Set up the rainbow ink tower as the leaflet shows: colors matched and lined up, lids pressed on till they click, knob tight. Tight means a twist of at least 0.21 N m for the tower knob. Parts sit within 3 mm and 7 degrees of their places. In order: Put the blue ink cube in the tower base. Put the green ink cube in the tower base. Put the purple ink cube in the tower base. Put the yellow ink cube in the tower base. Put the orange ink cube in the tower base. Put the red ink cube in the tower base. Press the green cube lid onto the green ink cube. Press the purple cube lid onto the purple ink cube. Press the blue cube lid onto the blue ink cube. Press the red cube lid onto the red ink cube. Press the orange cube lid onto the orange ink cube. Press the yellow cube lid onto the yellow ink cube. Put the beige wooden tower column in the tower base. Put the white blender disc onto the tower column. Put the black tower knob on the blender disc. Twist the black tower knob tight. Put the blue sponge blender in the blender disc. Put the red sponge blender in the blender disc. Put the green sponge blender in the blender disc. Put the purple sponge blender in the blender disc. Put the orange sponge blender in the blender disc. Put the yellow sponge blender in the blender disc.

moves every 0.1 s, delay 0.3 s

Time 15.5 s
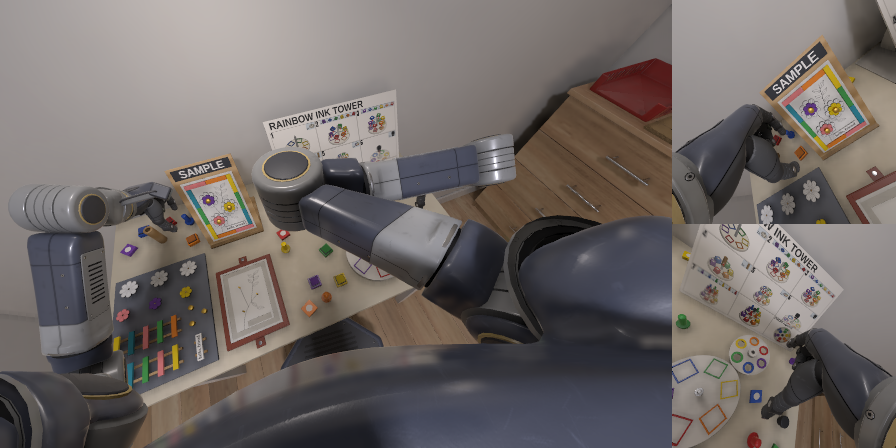C561 R547617339500600500471500596072t515488623i515606624m506544575r490540566l479539560e486565297 L399620317500600501535501406031t515485625i516423625m506456574r490460566l479461560e402617230 E485560

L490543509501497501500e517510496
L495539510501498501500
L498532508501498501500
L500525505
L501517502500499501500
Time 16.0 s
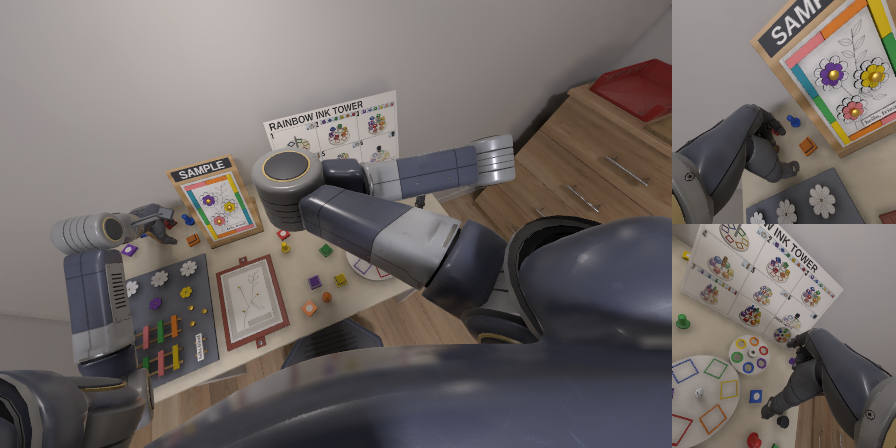C561 R547617339500600500471500596072t515488623i515606624m506544575r490540566l479539560e486565296 L386643319500600502541501409030t515485625i515422625m506457574r490460566l479461559e412623224 E485560

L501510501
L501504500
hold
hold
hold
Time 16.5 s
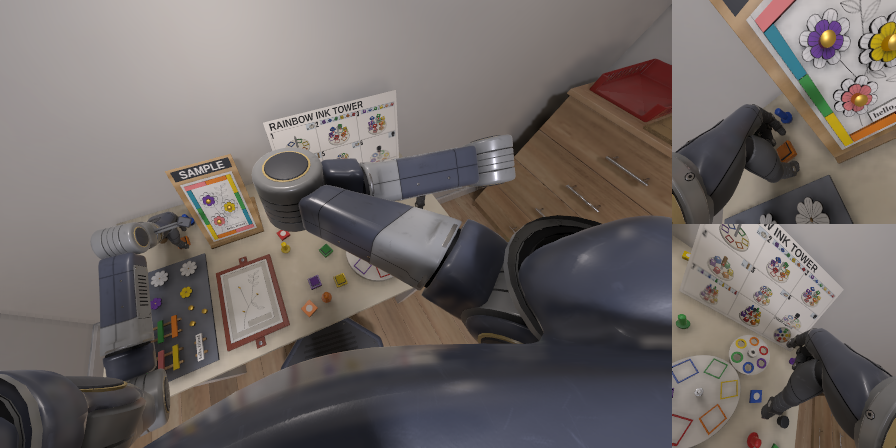C561 R547617338500600500471500596072t515488623i515606624m506544575r490540566l479539560e486565296 L385656322499600502543502410030t515485625i515422625m506457575r490460566l479461559e416626225 E485560

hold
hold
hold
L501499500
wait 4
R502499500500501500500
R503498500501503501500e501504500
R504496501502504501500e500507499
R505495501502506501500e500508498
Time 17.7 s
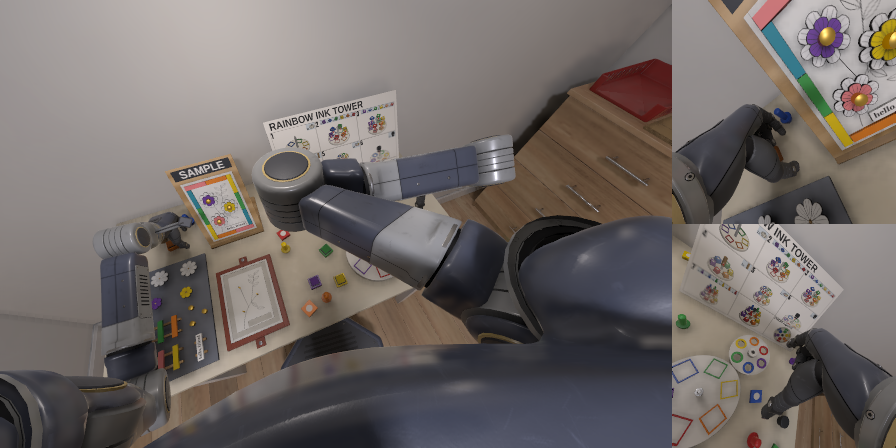C561 R547617338500600500471500596072t515488623i515606624m506544575r490540566l479539560e486565296 L385656322499600502543502410030t515485625i515422625m506457575r490460566l479461559e416626225 E485560

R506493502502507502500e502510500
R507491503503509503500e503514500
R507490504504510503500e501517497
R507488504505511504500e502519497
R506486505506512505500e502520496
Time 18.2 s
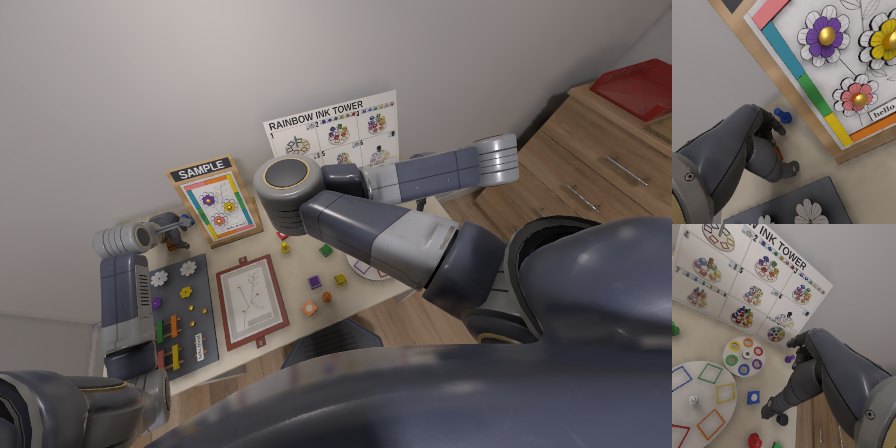C561 R549615340498600502480497598072t515488623i515606624m506544575r490540566l479539560e486568296 L385656322499600502543502410030t515485625i515422625m506457575r490460566l479461559e416626225 E485560

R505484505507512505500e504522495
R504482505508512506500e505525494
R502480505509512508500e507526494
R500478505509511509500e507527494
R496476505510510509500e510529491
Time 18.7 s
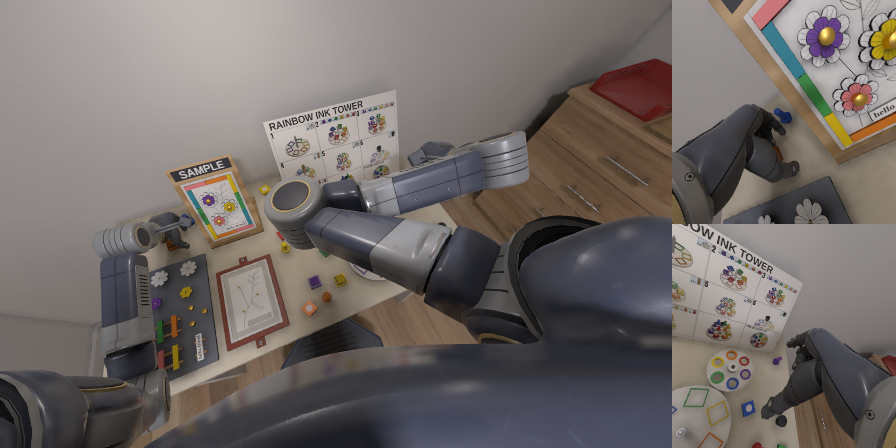C561 R552607343492599513502487599072t515488623i515606624m506544575r490540566l479539560e488579294 L385656322499600502543502410030t515485625i515422625m506457575r490460566l479461559e416626225 E485560

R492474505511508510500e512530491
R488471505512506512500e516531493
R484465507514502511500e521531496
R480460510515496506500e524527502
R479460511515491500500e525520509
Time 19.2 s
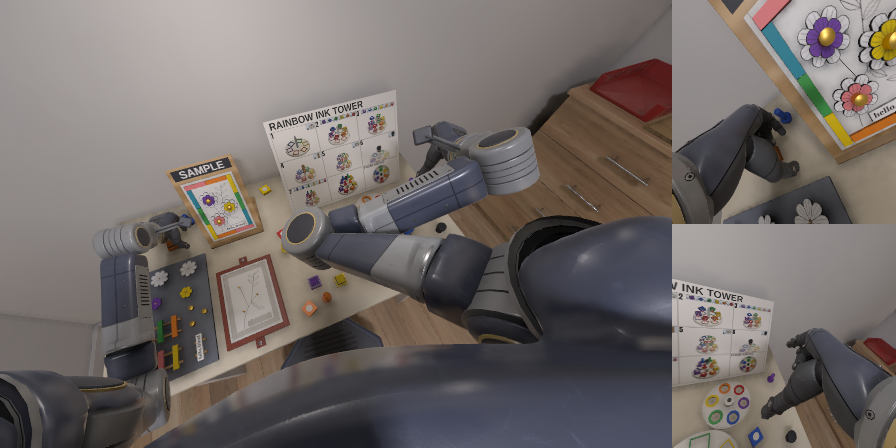C561 R549595347480592533525472593072t515488623i515606624m506544575r490540566l479539560e493594291 L385656322499600502543502410030t515485625i515422625m506457575r490460566l479461559e416626225 E485560

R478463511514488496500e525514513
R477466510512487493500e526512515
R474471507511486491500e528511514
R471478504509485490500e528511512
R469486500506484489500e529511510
